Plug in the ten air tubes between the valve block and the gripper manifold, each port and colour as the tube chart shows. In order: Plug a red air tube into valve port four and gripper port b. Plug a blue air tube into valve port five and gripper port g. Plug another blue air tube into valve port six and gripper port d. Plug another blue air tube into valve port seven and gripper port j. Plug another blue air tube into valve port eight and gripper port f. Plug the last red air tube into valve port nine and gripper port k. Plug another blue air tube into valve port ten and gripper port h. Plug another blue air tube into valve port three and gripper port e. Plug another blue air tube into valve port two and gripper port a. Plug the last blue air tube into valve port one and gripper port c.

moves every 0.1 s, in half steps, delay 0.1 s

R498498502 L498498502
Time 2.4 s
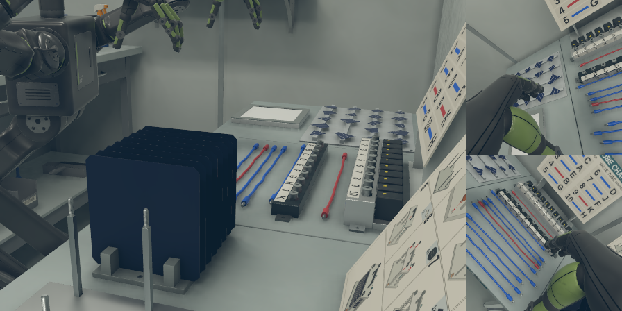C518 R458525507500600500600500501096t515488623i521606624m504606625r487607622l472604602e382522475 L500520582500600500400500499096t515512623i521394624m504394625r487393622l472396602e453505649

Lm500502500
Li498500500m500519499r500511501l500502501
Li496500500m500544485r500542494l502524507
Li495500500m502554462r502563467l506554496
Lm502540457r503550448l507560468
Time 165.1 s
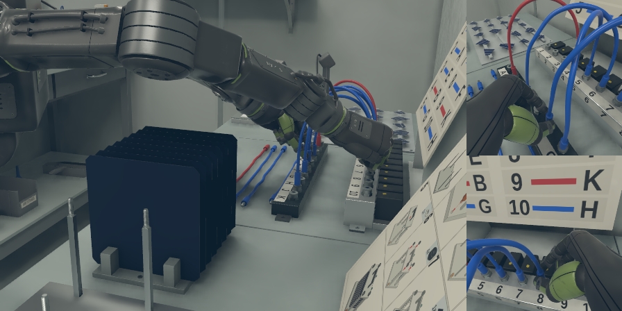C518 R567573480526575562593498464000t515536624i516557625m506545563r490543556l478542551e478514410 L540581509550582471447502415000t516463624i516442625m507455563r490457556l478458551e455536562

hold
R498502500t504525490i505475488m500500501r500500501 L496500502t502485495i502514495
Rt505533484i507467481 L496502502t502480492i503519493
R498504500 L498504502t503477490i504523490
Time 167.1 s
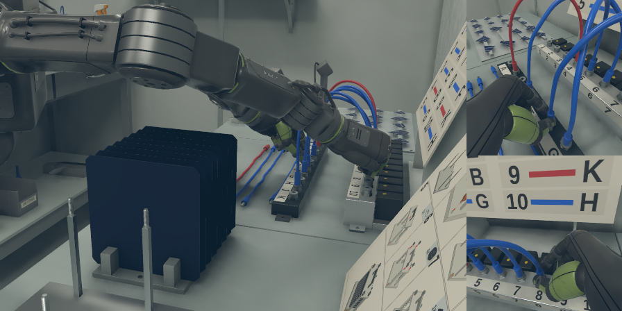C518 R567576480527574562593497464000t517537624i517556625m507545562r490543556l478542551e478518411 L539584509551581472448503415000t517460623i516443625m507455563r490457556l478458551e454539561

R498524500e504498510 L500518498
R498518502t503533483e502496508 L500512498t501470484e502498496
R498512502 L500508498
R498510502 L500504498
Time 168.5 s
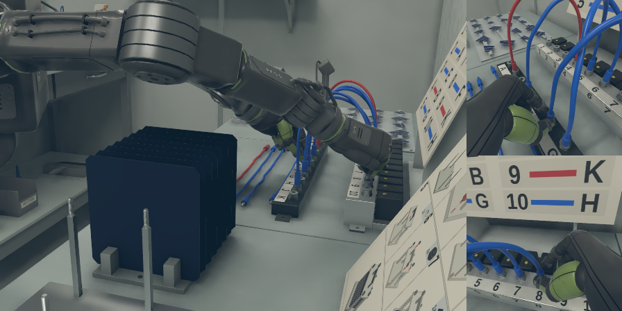C518 R567576480525575561593498464000t515537624i516556625m507545562r490543556l478542551e478515411 L539584509550582472448502415000t516460623i516443625m507455563r490457556l478458551e455538562

hold
R498490500
hold
Rt506534482
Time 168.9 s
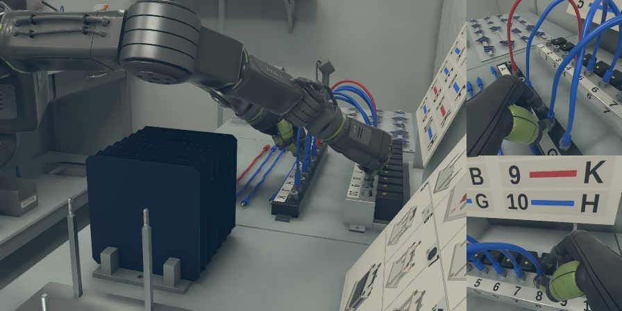C518 R567576480525575561593498464000t515537624i516556625m507545562r490543556l478542551e478515411 L539584509550582472447502415000t515459623i516443625m507455563r490457556l478458551e455537562

hold
R498490500
hold
hold
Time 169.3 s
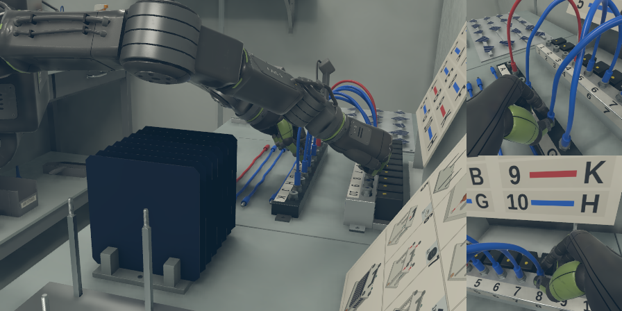C518 R567576480525575561593498464000t515537624i516556625m507545562r490543556l478542551e478515411 L539584509550582472447502415000t514459623i516443625m507455563r490457556l478458551e455537562

Rt503518493i503482493 Lt502484494i504518493
R496492500t500499500i500499500 L496496500t501500500i500501500
R496494500t500498500i500502500 L494498502t500502500i499498500
R496496500t501496500i500504500 L490498504t500504500i497497499
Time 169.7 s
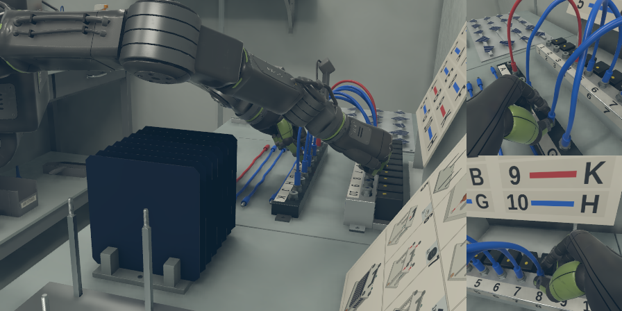C518 R567575480526575561593498464001t515535624i516558626m507545562r490543556l478542551e478515410 L539583509550582471447502415000t514460623i518441626m507455563r490457556l478458551e455537562

R494498492t501497499i500504499 L479494511502502502500t501504500i499497499
R489496483 L469486518506506504500
R482482469494500502500t500498500m500499504r500498504l500499503 L463470522512512505500t500504500i499499500m500501504r500502503l500501501
R478468457490498504500r500499504 L461458522518516509500t500504501r500502506l500502505
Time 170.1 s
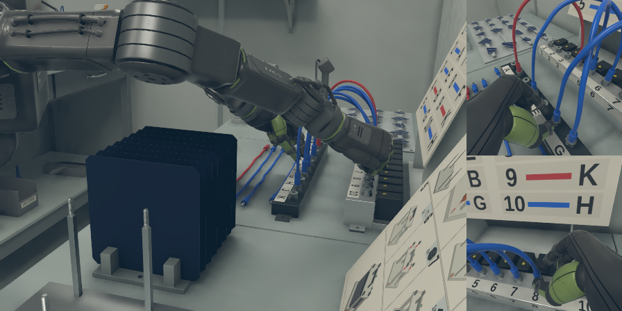C518 R565574476525576560593498464007t515531623i516562625m507545563r490542557l478541552e476514407 L533580512547584473443505418003t514465623i516438625m507456564r490458557l478459551e454535568

R474452453484496505500t500499501i500501501m500499508r500498507l501498506 L465450524525520513500t500504501i499500500m500502505r500502506l500501504e499452530
R466444456478496505500m500500505e474464467 L469450528527524513500t501503501m499500506r500500503l500501503e498446532
R450444466476496507500r500501503l500500503e472468467 L472456537527524513500r500500502l501502503
R437454479476494507500i499500500m500500502r500500502l500500502e470466469 L476466547527524515500m499499504r500500502l501501503
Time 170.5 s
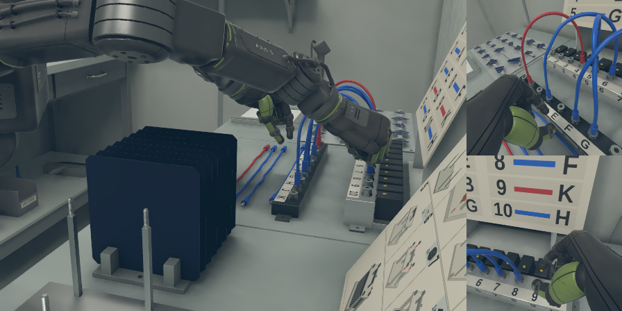C518 R559565466522583551594497466008t515530624i516563626m507544570r490541563l479539557e470506399 L527571517537591482431514428006t515469624i515437625m506457570r490460562l478460555e453525576

R427458488476494507500m500500502r500500502e471466473 L481470555527524515500m500500502
R422462492476496507500m500500502e473480473 L481472557527524513500m500500502r500500502l500500502
R420464500476494509500m499500502r500499501l500500501e479490479 L481474555527524513500r500500502
R422464508476494509500m499500502 L481472555527524513500l500500501
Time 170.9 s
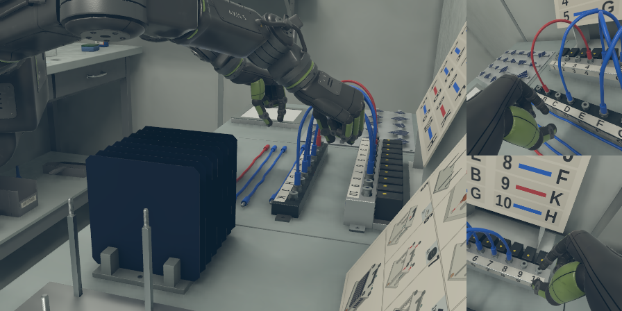C518 R542556463515592535596496471008t515530624i515563626m506544573r490541565l479539559e464501393 L522565531524597498417519448007t515469624i515437625m506457574r490460565l479462559e449517586

R429472528474496507500m500500502 L481474557527524513500i500499500
R434478551474496507500m500500501 L481474557527522513500
R441482567476494507500 L481474557527522515500
R444486573476494507500e532454573 L481474557527524513500
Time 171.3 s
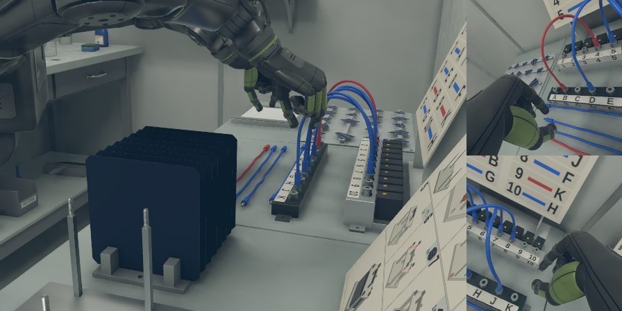C518 R527551471509598518597496475008t515530624i515563626m506543574r490540566l478539559e467494399 L518560544515598514408519467007t515469624i515437625m506457574r490460566l478461559e444511593

R444486575476496507500e530450583 L479474555527524513500
R442486573476496507500e526456589 L479474555527524513500
R442486573476494507500e523462591 L479474555527524513500
R444486573476494507500e519466597 L479474557527522513500
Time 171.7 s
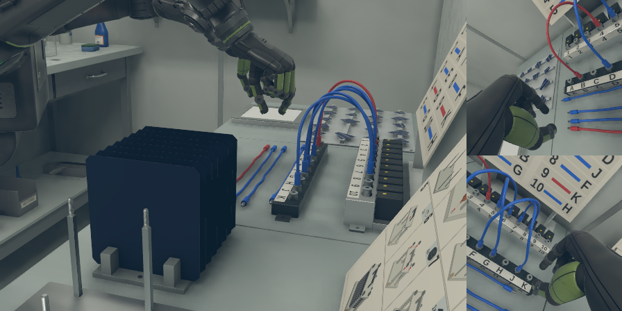C518 R516549484504600503598496478008t515530624i515563626m506543574r490540566l478539559e472484418 L514555555511595530402515486007t515469624i515437625m506457574r490460566l478461559e438505601

R446486573476496507500e513468599 L481476555527522513500
R443488571476496507500e507474602 L481478555527524513500
R445488571478496507500e501480600 L479476553527524513500
R449488565480496507500e497486594 L480476549525522513500
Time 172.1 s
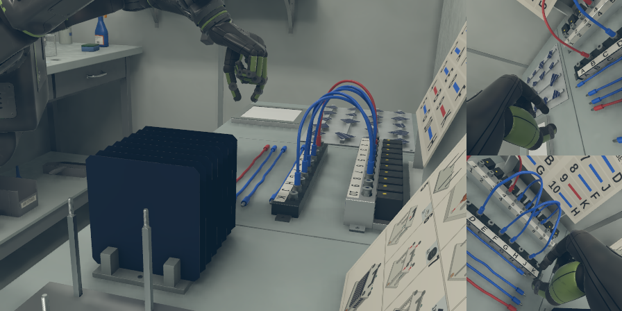C518 R503546501499599483598498482008t515530624i515563626m506543574r490540566l478539559e473478440 L510550570509587549400505508007t515469624i515437625m506457574r490460566l478461559e430501606

R460490548484496505500e494490572 L486482537518516509500
R473494529490498502500 L489488523512510505500
R487496513 L494494508
L498496500
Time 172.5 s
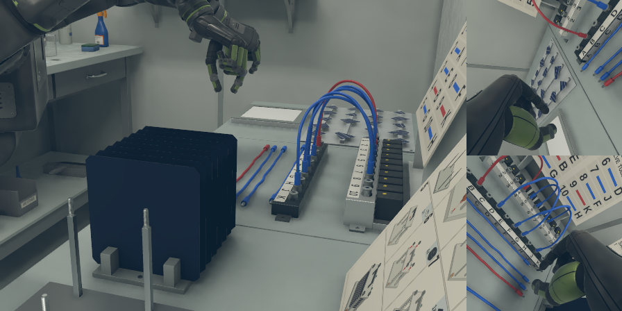C518 R497545509497597475599499484008t515530624i515563626m506543574r490540566l478539559e472476451 L507547576509582556401499517007t515469624i515437625m506457574r490460566l478461559e427499609

hold
hold
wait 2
R500498496
R500498494 L500496496
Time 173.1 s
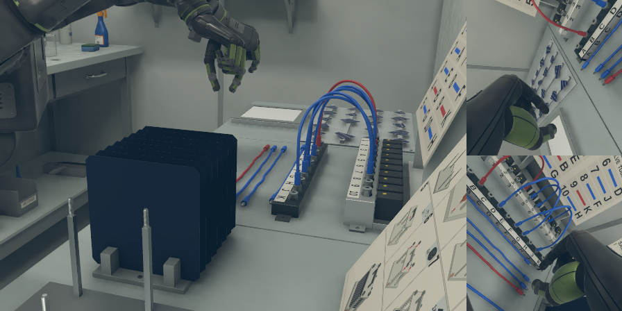C518 R497545509497597475599499484008t515530624i515563626m506543574r490540566l478539559e472476451 L508547576509582556401499517007t515469624i515437625m506457574r490460566l478461559e427499609

hold
hold
hold
B500500499
B499498489
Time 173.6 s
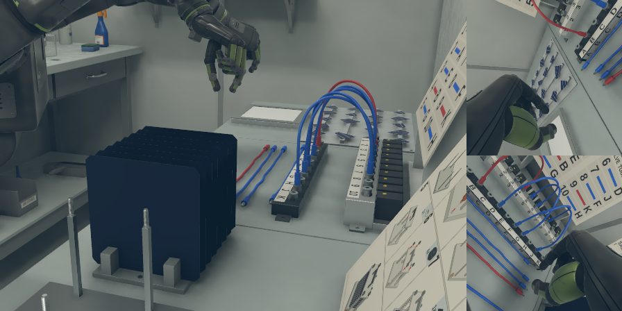C518 R497545508497597475599499484008t515530624i515563626m506543574r490540566l478539559e472476450 L508547576509582556401499517007t515469624i515437625m506457574r490460566l478461559e427499609

B498496473
B497493456
R500498492500500500500 B497492445
B497491441
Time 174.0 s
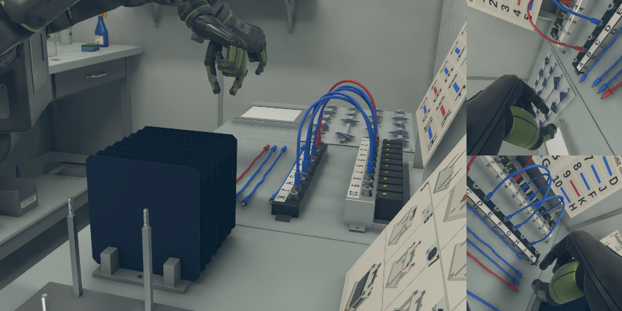C518 R497545495494597475597499475008t515530624i515563626m506543574r490540566l478539559e466476437 L515547561514582555404499526007t515469624i515437625m506457574r490460566l478461559e440499600

L498498498 B497492446
B497493458
B498496475
L496498504500500500500
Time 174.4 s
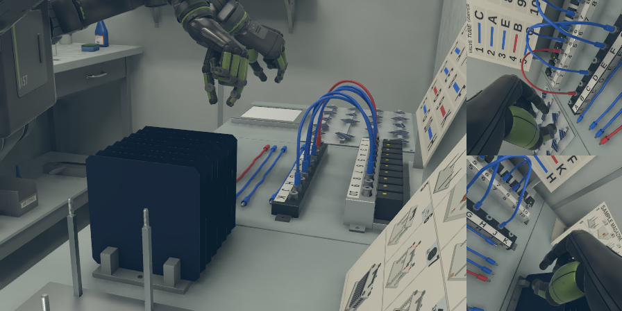C518 R496545473491597476592499460008t515530624i515563626m506543574r490540566l478539559e457476424 L523547536522582552409499540007t515469624i515437625m506457574r490460566l478461559e452499589

R498498504
hold
hold
hold
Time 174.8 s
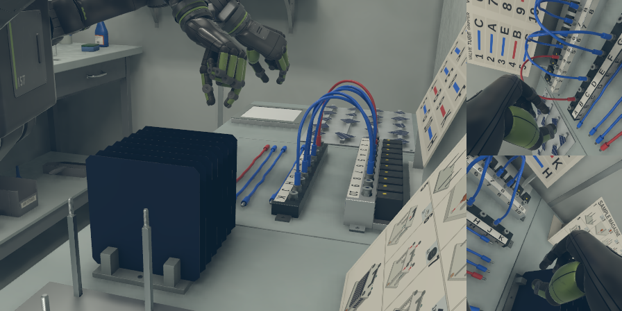C518 R496545474491597476592499460008t515530624i515563626m506543574r490540566l478539559e457476424 L523547537522582552409499541007t515469624i515437625m506457574r490460566l478461559e452499589

hold
R498506500500498500500 L496510508504498498500
R498516504500496500500 L497526522508498496500
R500532510500494500500 L498548542514496495500
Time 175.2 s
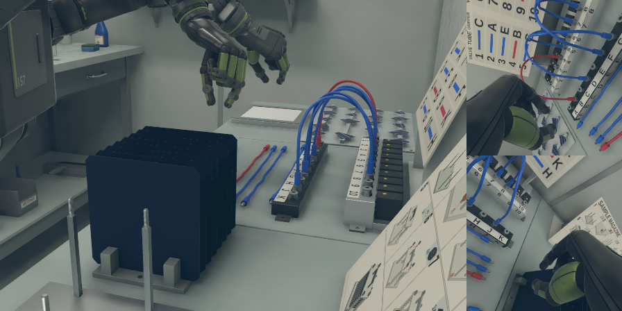C518 R496546474491597476592499461008t515530624i515563626m506543574r490540566l478539559e458477425 L522549538523581554408499540007t515469624i515437625m506457574r490460566l478461559e452500590

R501542514500492500500 L499566556520494493500
R501548516500490500500 L499578564524492491500
R499550516500490500500 L497578566524492491500e499534512
R499548514500490500500 L497576564522492491500e498532510
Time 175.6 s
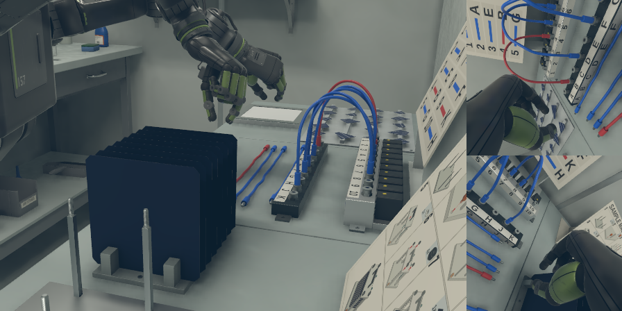C518 R496557478492596475595499468008t515530624i515563626m506543574r490540566l478539559e462482428 L523566553524569568406499535007t515469624i515437625m506457574r490460566l478461559e451508593

R501544512502492500500 L497572560522492491500
R500534508502494500500 L496556546518494493500
R500522506500496498500 L497534528512498495500
R498510502 L499514512
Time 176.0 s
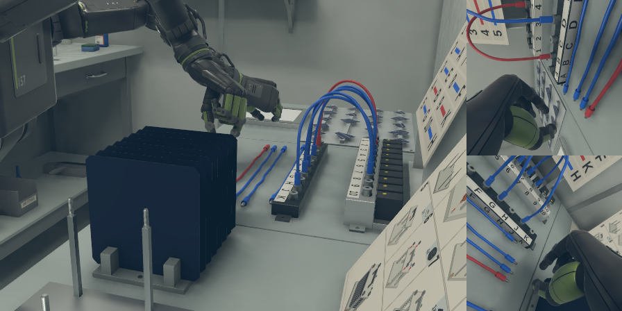C518 R497565480493597475596500472008t515530624i515563626m506543574r490540566l478539559e464487430 L522577564524560576405499531007t515469624i515437625m506457574r490460566l478461559e452514594

hold
hold
hold
hold
hold
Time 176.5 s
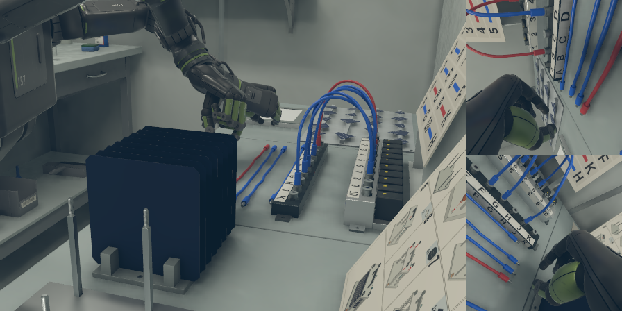C518 R497566481494597475596499473008t515530624i515563626m506543574r490540566l478539559e464487431 L522578565525559577405499531007t515469624i515437625m506457574r490460566l478461559e451515595

L496518498500496498500
L494540498500492498500
L494556496500490500500e521530475
L496558496500492500500
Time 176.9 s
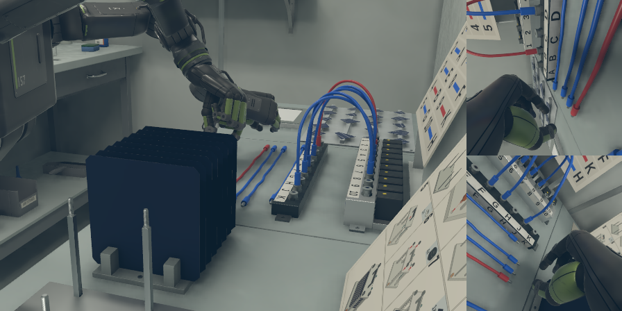C518 R497566481494597475596499473008t515530624i515563626m506543574r490540566l478539559e464487431 L521588565520559578403500525007t515469624i515437625m506457574r490460566l478461559e454519592

L494546498502494500500
L492530500
L490516500
L488508501
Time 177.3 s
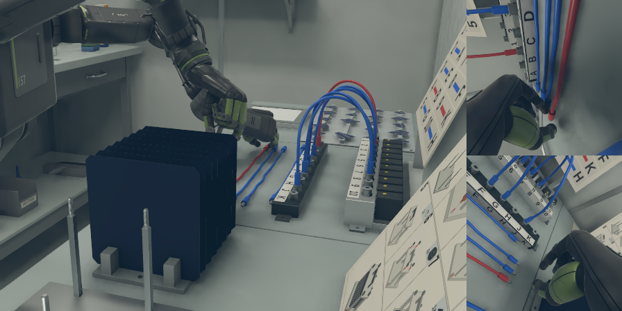C518 R497566481494597475596499473008t515530624i515563626m506543574r490540566l478539559e464487431 L520594565519558579403500523008t515469624i515436625m506457574r490460566l478461559e455524590

L488506503
L490506502i500501500
L494502500
Lt501500500
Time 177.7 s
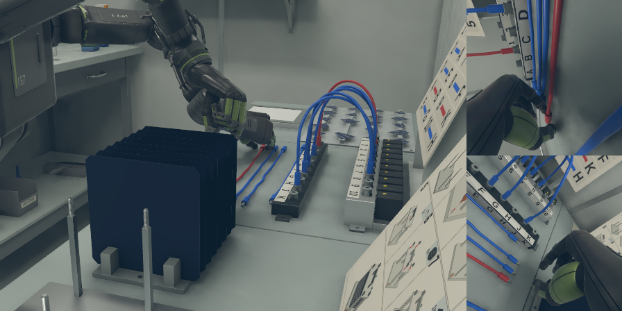C518 R497566481494597475596499473008t515530624i515563626m506543574r490540566l478539559e464487431 L519595565519558579403500524007t514469624i515436625m506457574r490460566l478461559e455524590

Lt501495499i501505499m500500499r500500499
Lt501491498i501509498m500500497r500500497l501499498
Lt502490497i502510497
Lt501494499i501508498m500500497r500500497l501499497
